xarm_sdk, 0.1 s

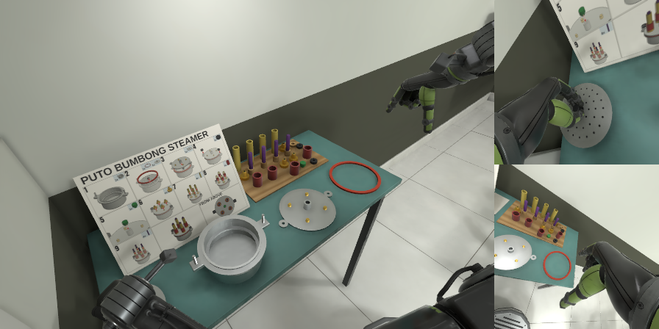R 425 38 1148, 0 0 -100, 100 0 0, 72, tips 15 -12 123, 16 105 124, 6 44 75, -10 40 67, -21 39 59. L 355 795 859, 0 0 -100, -76 -65 0, 8, tips 16 -36 124, 23 -54 125, 6 -62 125, -9 -40 59, -21 -39 54. Base. Camera 22 597 1470, 75 -23 -62, -34 -94 -6
right.set_servo_cartesian([425.2, 38.5, 1148.4, -179.9, 0.1, 90.0])
right.set_gripper_position(637)
right.move_thumb(15.1, -12.3, 123.0)
right.move_index(15.5, 105.5, 123.8)
right.move_middle(5.9, 43.9, 74.7)
right.move_ring(-10.1, 39.8, 66.9)
right.move_little(-21.1, 38.7, 59.4)
left.set_servo_cartesian([354.8, 795.2, 858.7, -179.9, -0.2, -49.8])
left.set_gripper_position(67)
left.move_thumb(15.8, -35.8, 123.6)
left.move_index(23.4, -54.5, 124.8)
left.move_middle(5.5, -62.3, 125.3)
left.move_ring(-9.5, -39.7, 59.1)
left.move_little(-21.0, -39.2, 53.6)
base.move(0.0, 0.0, 0.0)

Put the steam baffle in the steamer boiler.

right.set_servo_cartesian([425.0, 38.2, 1148.5, -179.9, 0.0, 90.0])
right.set_gripper_position(636)
right.move_thumb(14.9, -11.9, 123.1)
right.move_index(15.4, 105.6, 124.0)
right.move_middle(5.9, 43.5, 75.0)
right.move_ring(-10.2, 39.7, 66.9)
right.move_little(-20.7, 38.7, 59.4)
left.set_servo_cartesian([356.2, 789.9, 885.3, -179.9, -0.3, -49.8])
left.set_gripper_position(0)
left.move_thumb(16.1, -45.8, 120.8)
left.move_index(22.6, -51.0, 123.7)
left.move_middle(5.5, -55.6, 122.6)
left.move_ring(-9.5, -40.7, 57.5)
left.move_little(-21.0, -40.2, 52.0)
